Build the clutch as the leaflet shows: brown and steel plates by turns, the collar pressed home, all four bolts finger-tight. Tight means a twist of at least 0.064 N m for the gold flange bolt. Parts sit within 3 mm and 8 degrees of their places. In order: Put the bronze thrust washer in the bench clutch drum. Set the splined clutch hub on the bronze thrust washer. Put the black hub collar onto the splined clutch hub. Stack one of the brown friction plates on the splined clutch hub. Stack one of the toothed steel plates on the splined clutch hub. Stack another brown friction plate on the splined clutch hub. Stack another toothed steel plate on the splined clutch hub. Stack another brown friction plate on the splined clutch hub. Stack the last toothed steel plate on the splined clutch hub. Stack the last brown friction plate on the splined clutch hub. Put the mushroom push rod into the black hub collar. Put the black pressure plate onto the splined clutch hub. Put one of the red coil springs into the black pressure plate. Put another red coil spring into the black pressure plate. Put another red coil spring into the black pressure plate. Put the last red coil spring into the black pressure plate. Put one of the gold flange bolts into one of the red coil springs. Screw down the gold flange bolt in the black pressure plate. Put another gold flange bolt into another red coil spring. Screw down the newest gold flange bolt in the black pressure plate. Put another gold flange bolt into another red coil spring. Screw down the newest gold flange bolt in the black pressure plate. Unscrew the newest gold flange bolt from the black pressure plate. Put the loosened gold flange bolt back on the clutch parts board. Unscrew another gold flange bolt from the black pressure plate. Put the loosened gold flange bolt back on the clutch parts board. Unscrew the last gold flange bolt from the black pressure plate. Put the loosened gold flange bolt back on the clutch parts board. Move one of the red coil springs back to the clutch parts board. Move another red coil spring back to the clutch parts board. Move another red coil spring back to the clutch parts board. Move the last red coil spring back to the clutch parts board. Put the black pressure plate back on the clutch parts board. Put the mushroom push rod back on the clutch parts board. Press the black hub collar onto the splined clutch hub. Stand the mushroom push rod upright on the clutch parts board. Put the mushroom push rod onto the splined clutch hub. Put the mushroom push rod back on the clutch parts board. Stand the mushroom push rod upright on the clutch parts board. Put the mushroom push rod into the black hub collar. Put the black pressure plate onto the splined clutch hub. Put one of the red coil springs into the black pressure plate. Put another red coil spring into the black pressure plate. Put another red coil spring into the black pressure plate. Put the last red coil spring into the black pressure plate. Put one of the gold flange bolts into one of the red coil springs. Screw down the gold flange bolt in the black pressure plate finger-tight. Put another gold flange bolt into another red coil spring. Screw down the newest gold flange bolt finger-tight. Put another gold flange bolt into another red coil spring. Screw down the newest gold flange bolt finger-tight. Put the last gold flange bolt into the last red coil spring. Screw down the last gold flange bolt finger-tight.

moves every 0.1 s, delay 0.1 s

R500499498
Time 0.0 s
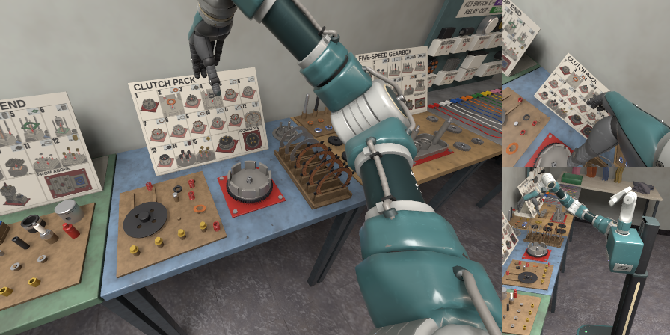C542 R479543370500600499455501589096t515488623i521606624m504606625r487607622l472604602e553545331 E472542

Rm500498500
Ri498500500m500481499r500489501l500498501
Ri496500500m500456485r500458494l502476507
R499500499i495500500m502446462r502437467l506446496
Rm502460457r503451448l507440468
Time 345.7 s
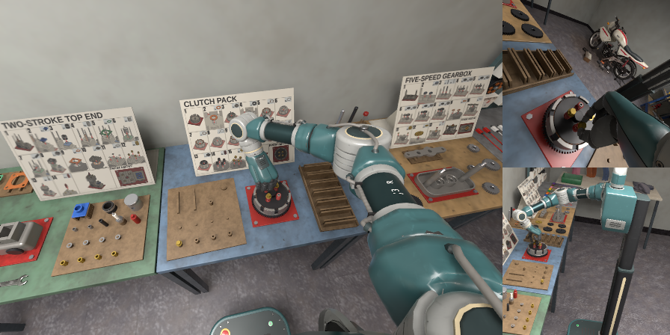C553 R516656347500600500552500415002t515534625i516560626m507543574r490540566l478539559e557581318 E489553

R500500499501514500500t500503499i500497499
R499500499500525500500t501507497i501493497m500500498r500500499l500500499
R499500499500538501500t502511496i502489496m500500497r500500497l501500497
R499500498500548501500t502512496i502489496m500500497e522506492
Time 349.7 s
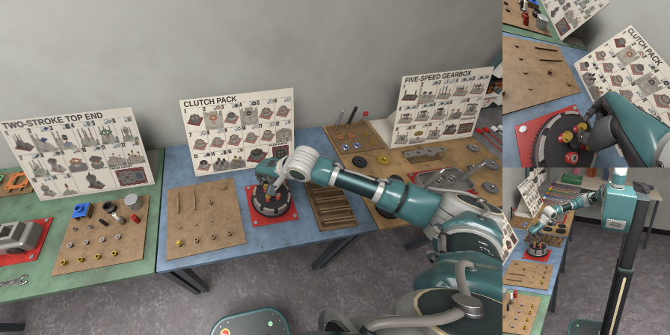C553 R515656347501600500418501557009t515529624i515563625m507544568r490541560l478540554e600589288 E489553

R502499500500464500500m499501504r500498504l500500503
R501499499499462500500m500500502l500500503
R498499498499459500500m500500502
R498498499499456501500m500500502r500501502
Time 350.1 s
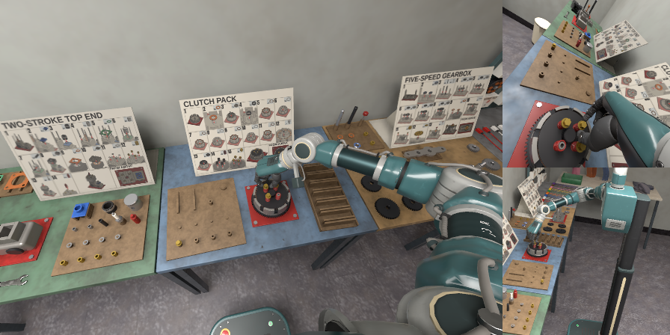C553 R516655348501600500400501505010t515529625i515564625m506544572r490539564l478539558e596585295 E489553

R499499499499451500500m500500502l500500501
R499499499499448500500
R498499499499446499500e457499528
R499499499500446499500
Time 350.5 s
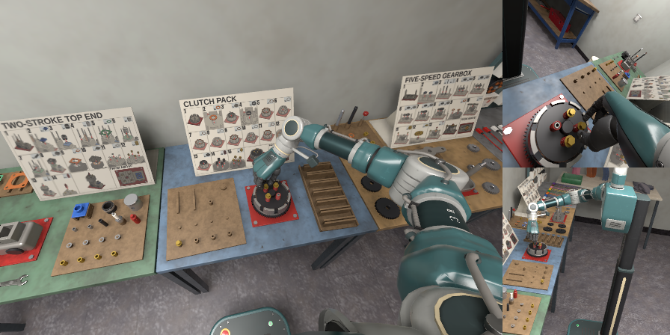C553 R516656347500600500424500435010t515529625i515564625m506544574r490540566l478539559e581587306 E489553

R500499499500446499500e455491526
R500500498500446498500
R500499499500446498500
R500500499500446498500e465491514
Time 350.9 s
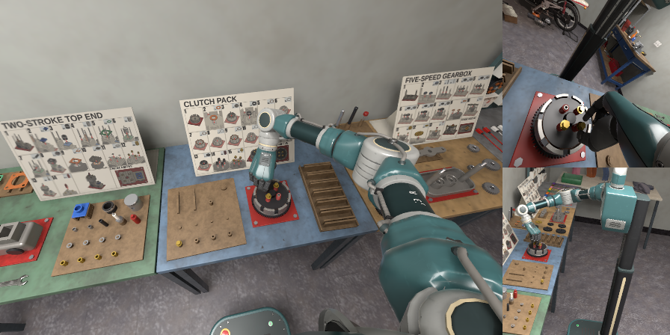C553 R516656347499600500493500400010t515529625i515564625m506544574r490540566l478539559e565584315 E489553

R501500499500446498500
R501499499500452498500
R500499499500472498500
hold
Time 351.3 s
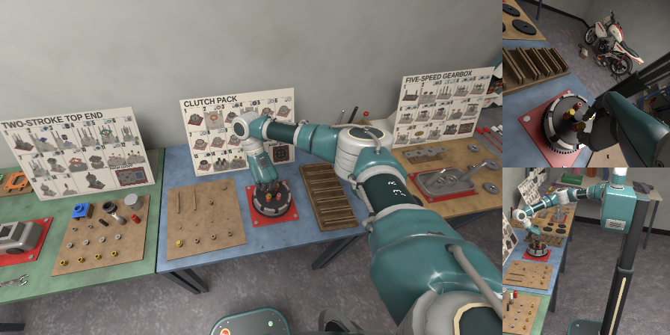C553 R516656347500600499554500416010t515529625i515564625m506544574r490540566l478539559e558581318 E489553

hold
hold
hold
hold
hold
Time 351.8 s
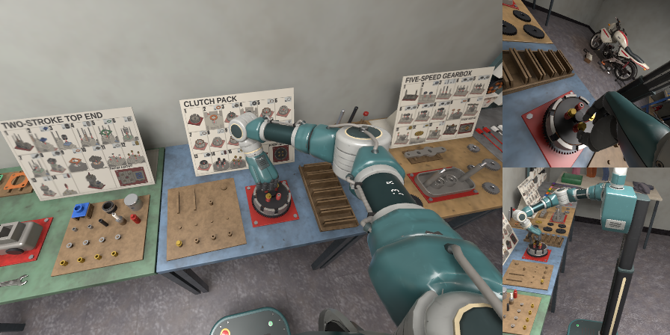C553 R516656347501600500555499416010t515529625i515564625m506544574r490540566l478539559e557581318 E489553

hold
R499499499501501500500t500505500i500497500
R499499499501502500500t500506500i500496500
R500499498500504500500t500506500i500496500
R500499498500508500500t500505500i500496500
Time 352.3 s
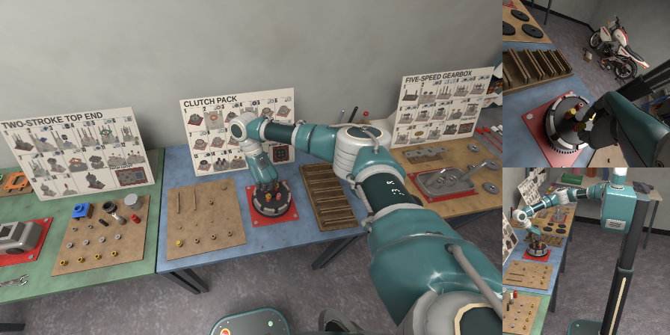C553 R516656347500600500552500415003t515534625i516561625m506544574r490540566l478539559e557581318 E489553

R500499498500518500500t500500499i500496500
R499500498500529501500i501495500e508503497
R499500499500542501500t501506498i501497499
R499500499501551501500t502512497i501494497m500500498r500500498l501500498
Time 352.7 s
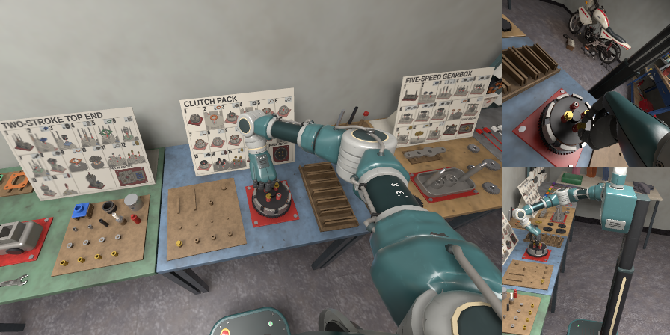C553 R516656347500600500513500401002t514534624i516558626m506544574r490540566l478539559e562583316 E489553

R499500499501554501500t502515496i501490496m500500497r500500497e533508487
R499500499500555501500m500500497l501501497
R499500499500555501500t502512497m500500497r500500497
R499500498501555501500m500500497r500500497l500500498e545503476
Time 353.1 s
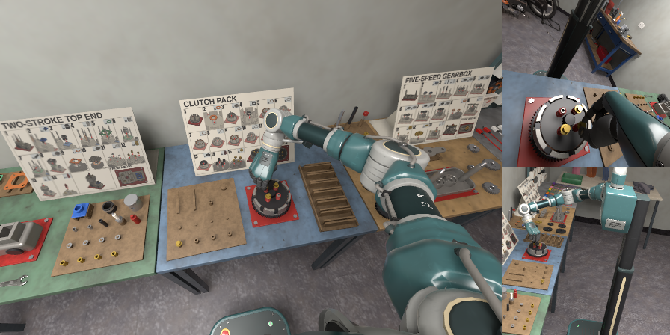C553 R516656347501600500436500423000t514537624i516559625m506544571r490540562l479540556e577586309 E489553

R499500498501555501500i502489496m500500497r500500497l500500498
R499500499501555501500
R498500499501550501500m500500497r500501497l500501498e534493476
R498500499501545501500
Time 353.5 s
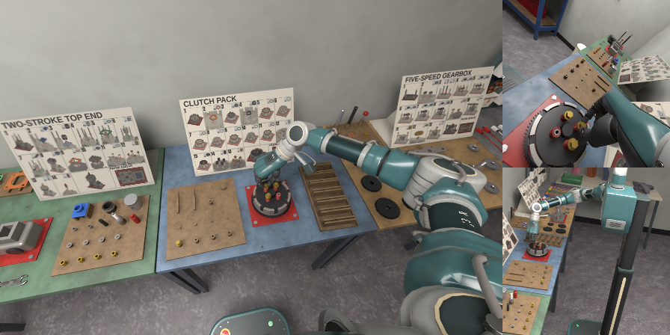C553 R516656348501600500400501491000t514536624i516558625m506544567r490540559l479540554e594584298 E489553

R499500499501542501500
R499500498501539501500t502512496m500500497r499501498l500501498e515499485
R498500498500537501500e510512482
R498500498500538501500e504527478
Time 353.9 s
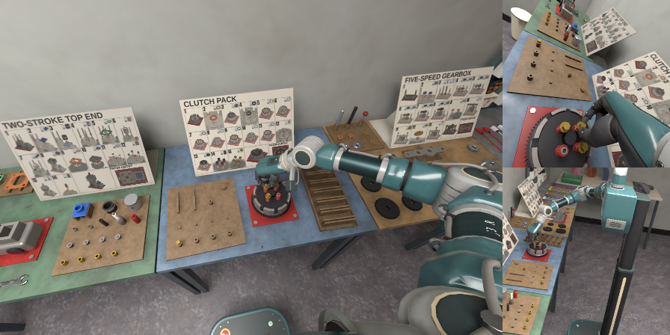C553 R516656348501600500409501542000t514536625i516558625m506544564r490541557l478541552e600583293 E489553

R498500499500542500500t503512496m500501499r500502499e496541474
R498500499501545500500e486550472
R499500500501550500500
R499499500501554500500
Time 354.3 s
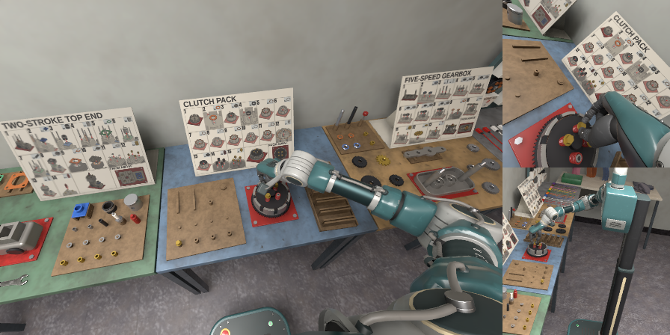C553 R516656348500600500460500592001t514536624i516558625m507545563r490543556l478542551e595603281 E489553

R499499500501556500500
R499499500500556500500
R499499499500556499500
R499499499500554499500
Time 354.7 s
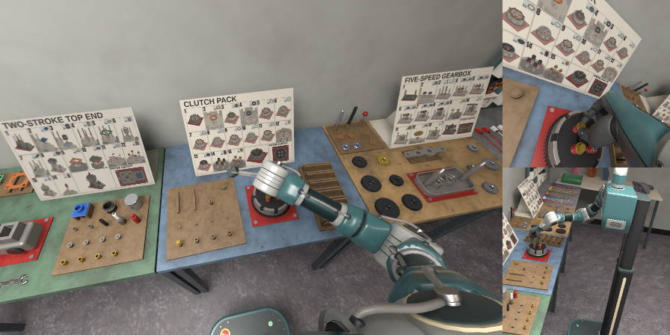C553 R516656348499600500540500592001t514535624i516557625m507545563r490543556l478542551e576619280 E489553

R498499499500536499500
hold
hold
R500499499499498499500t504510497i501493498
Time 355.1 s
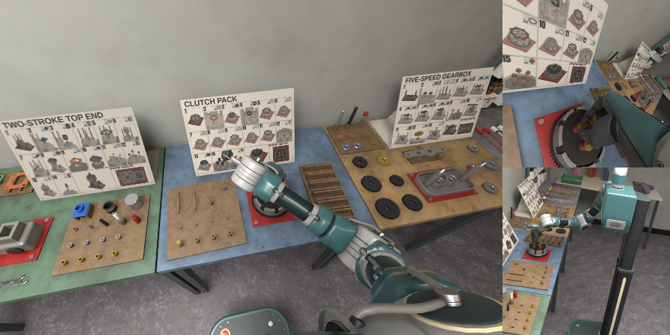C553 R516656348500600501567500575001t514536624i516558625m507545563r490543556l478542551e566623281 E489553

R500499499499492499500t501504499i500497499
R500499499499473499500t499500500i500501500e530488500
R500499499499456499500t499499500i500501500
R500499499499448499500t500499500i500502500
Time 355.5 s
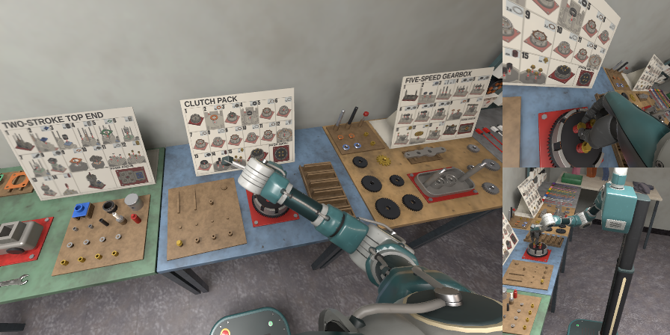C553 R517656348500600500545500590003t514534625i516559625m507545563r490543556l478542551e572621281 E489553

R500499498499445500500t500499499i500503500e551466498
R499499498499445500500t499498499i499504500
R499499498500446500500t499497499
R498500498499448500500t500497500m500498503r500498504l501498502e528458513
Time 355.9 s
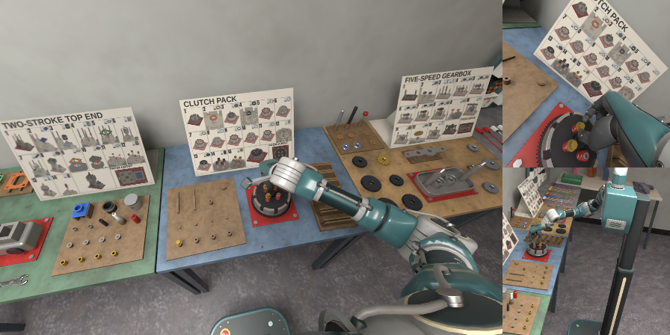C553 R516655348501600500467501595007t514531624i516562625m507545563r490543556l478542551e592608280 E489553

R498500498499450500500t501499500m500499504l501498503e521450524
R500499499499455501500m500499507r500498507l500498506e512452527
R502499500499461501500t501500500l500499505e504463523
R501499500500464500500m500500503r500500504
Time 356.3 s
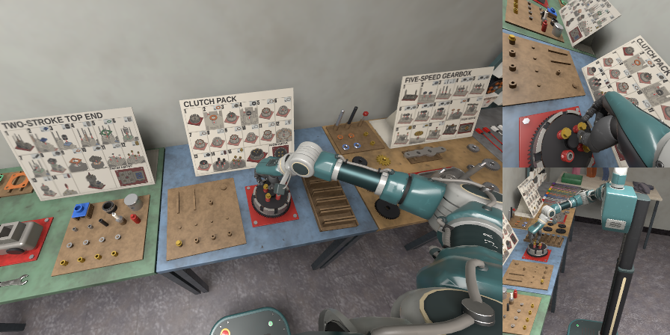C553 R516656347501600500411501546009t514530624i515564625m507543570r490540563l478539557e600586290 E489553

R500499499500462500500m500500502r500500502
R499499498499459501500i500501500m500500502r500500502l500500502
R498498499499456501500
R498499499499451500500m500500502
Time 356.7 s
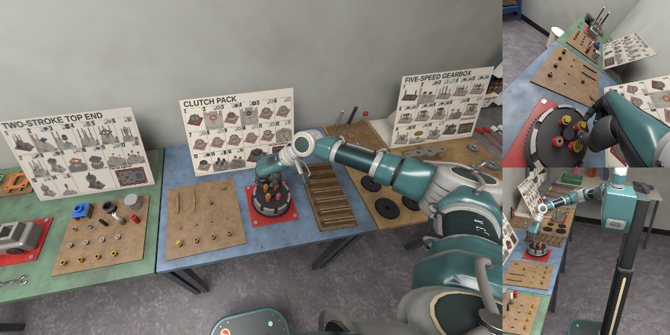C553 R516656348500600500401500488009t514530624i515564625m507543572r490541565l478539559e594586297 E489553

R499499499499448499500m499500502r500500501
R499499498499446499500i500499500e457499529
R499499498500446499500m500500501
R499499499500446499500e455490527
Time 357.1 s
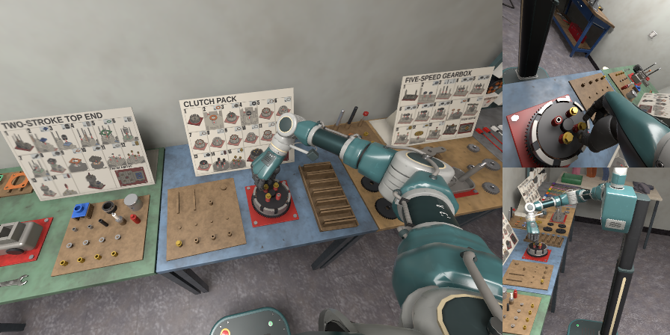C553 R516656347499600500431500428009t514530624i515565625m506543573r490541566l478539560e582587306 E489553

R500499498499446498500
R500498499500446498500
R500500499500446498500e465492513
R501500499500446498500
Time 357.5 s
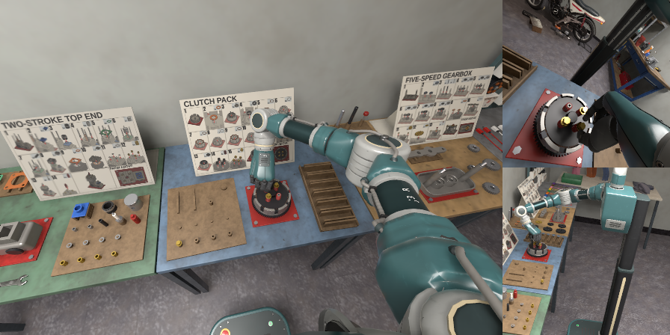C553 R516656347499600500513500401009t514530624i515564625m507543574r490541566l478539560e562583316 E489553

R501499500500452498500
R500499499500472498500
hold
hold
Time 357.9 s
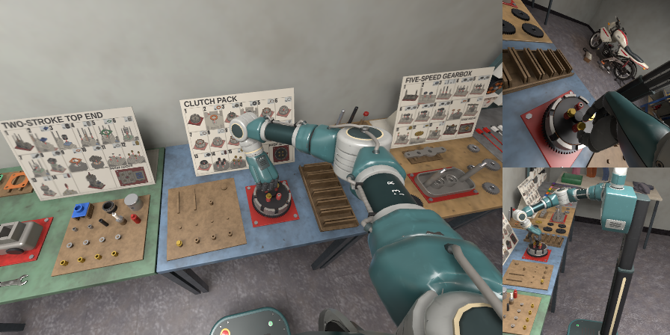C553 R517656347500600499555500416009t514530624i515564625m507543574r490541566l478539560e558581318 E489553

hold
hold
R499500499501501500500t500503500i500497500
R499500499501502500500t500504500i500496500
R500499499500504500500i500496500
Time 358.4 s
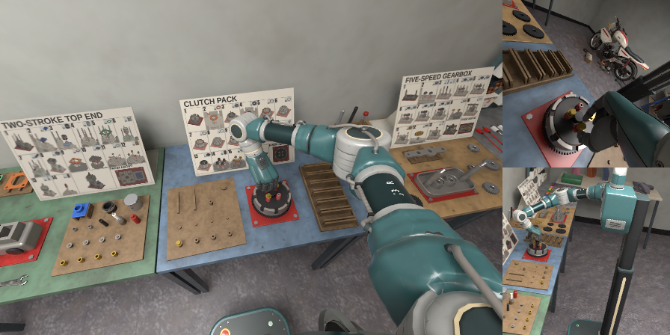C553 R517656347500600500554500416007t515531624i515562625m507543574r490541566l478539560e557581318 E489553

R500499499500508500500t500504500i500495500
R499500499500518500500i500495500
R499500498500529501500t501501500i501495500e507503498
R499500499501541501500t501502499i501497498
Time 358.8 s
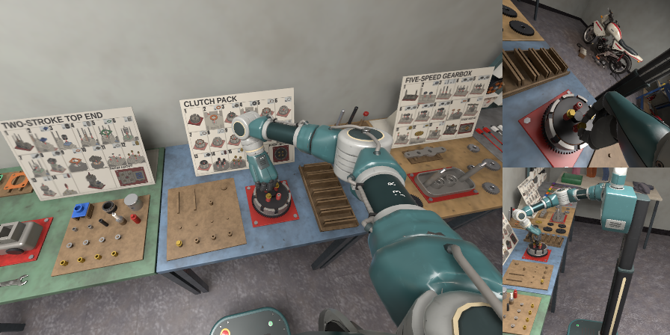C553 R516656347500600500536500407002t514534624i516558626m507543574r490541566l478539560e559582317 E489553

R499500499501549500500t501507498i501493497m500500498r500500498l501500498
R499500499500553501500t502511497i502489496m500500497r500500497
R499499499500554501500m500500497r500500497l501501497e538505484
R499499499501553501500m500500497r500500497
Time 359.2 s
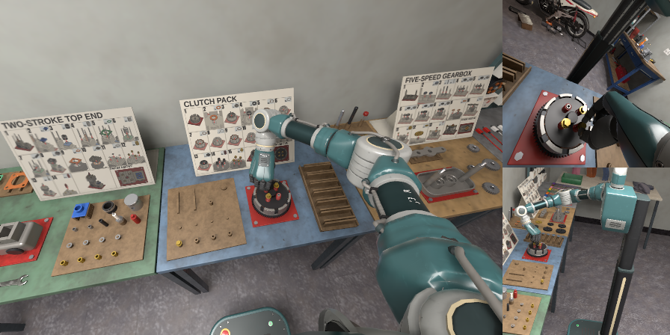C553 R516656347501600500474500403001t515535624i516558625m507543572r490541564l479539558e568585313 E489553

R499500499501553501500i501489496m500500497r500500497l501500497
R499500499501554501500m500500497r500500497l500500498e543501474
R499500499501553501500m500500497r500500497l500500498
R499500499501550501500m500500497r500500497l500500498
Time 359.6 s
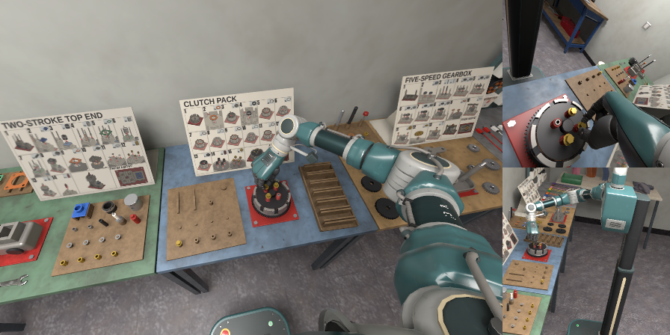C553 R516656348501600500408501460000t515535624i516557625m507544568r490540560l479540555e590586301 E489553

R499500499501547501500
R500500499501543500500m500500497r500501498l500501498
R500500499501539500500
R499500499501537501500e512504485
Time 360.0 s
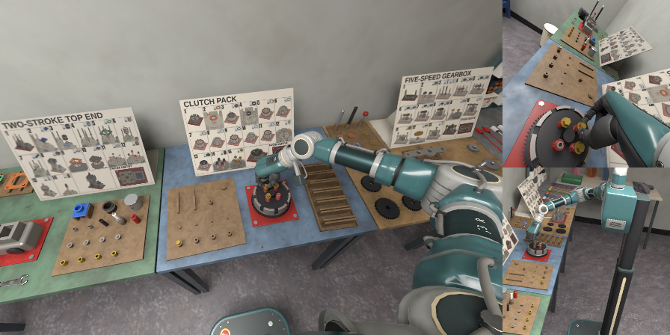C553 R516656348501600499404501526001t515535624i516557625m507544565r490541558l479540552e599583293 E489553

R498500498501538501500t501510497m500501499r499501499l500501499e506522479
R498500498501539500500e499537475
R499500499501541500500e492541476
R499499500501547500500r500501499
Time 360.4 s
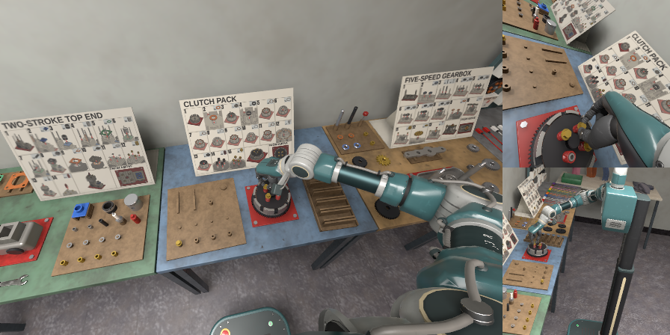C553 R516656348500600500432500574001t515535624i516557625m507545563r490542557l478541551e599596284 E489553

R499499500500552500500
R499499500501554500500
R499499499501551500500
R499499499501532500500
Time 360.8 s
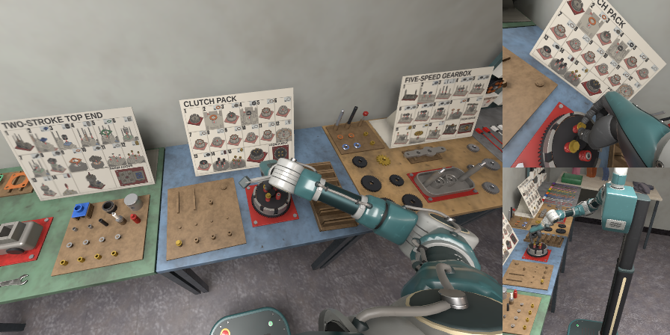C553 R516656348500600500492500600001t515534624i516557625m507545563r490543556l478542551e590608281 E489553

R499499499500512499500
R499499499
hold
Rt502509498i501493498
